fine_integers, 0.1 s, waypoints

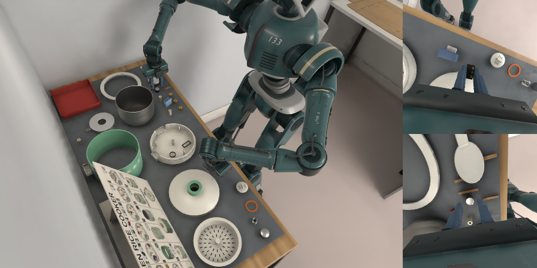R 408 -331 51, 0 0 -100, -100 0 0, 34. L 416 232 85, -33 -3 -94, -14 99 2, 17. Base. Camera 812 654 1046, -35 -50 -79, -85 52 5
40795,-33100,5080,-22190,22219,32,3428,41599,23199,8536,1951,-27931,30,1671,0,0,0

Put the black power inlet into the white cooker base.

40846,-33121,5167,-22099,22290,5,3428,44310,19660,10855,5707,-27957,449,48,22,35,1
